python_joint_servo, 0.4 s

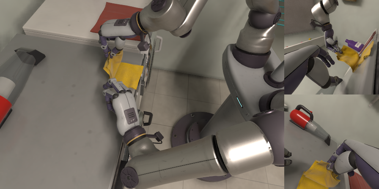R joints -30 46 95 -89 51 112, 655 -29 111, 22 -9 -97, 90 -35 24, 0, tips 18 44 137, 23 57 139, 5 52 138, -11 28 71. L joints 14 57 68 88 75 -153, 655 111 66, 57 -70 -44, 4 56 -83, 40, tips 17 -23 137, 25 -80 138, 5 -80 138, -11 -31 88. Camera 607 453 574, -9 -55 -83, -100 8 5
right.servo_j([-0.522, 0.801, 1.664, -1.560, 0.891, 1.960])
right.gripper.move(0.000)
right.move_thumb(0.018, 0.044, 0.137)
right.move_index(0.023, 0.057, 0.139)
right.move_middle(0.005, 0.052, 0.138)
right.move_ring(-0.011, 0.028, 0.071)
left.servo_j([0.252, 1.002, 1.186, 1.544, 1.313, -2.678])
left.gripper.move(0.040)
left.move_thumb(0.017, -0.023, 0.137)
left.move_index(0.025, -0.080, 0.138)
left.move_middle(0.005, -0.080, 0.138)
left.move_ring(-0.011, -0.031, 0.088)

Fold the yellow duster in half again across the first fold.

right.servo_j([-0.503, 0.829, 1.583, -1.497, 0.872, 1.870])
right.move_thumb(0.022, 0.085, 0.115)
right.move_index(0.021, 0.032, 0.127)
right.move_middle(0.005, 0.033, 0.125)
right.move_ring(-0.011, 0.028, 0.070)
left.servo_j([0.251, 1.003, 1.184, 1.543, 1.313, -2.677])
left.gripper.move(0.041)
left.move_thumb(0.017, -0.022, 0.136)
left.move_middle(0.005, -0.080, 0.137)
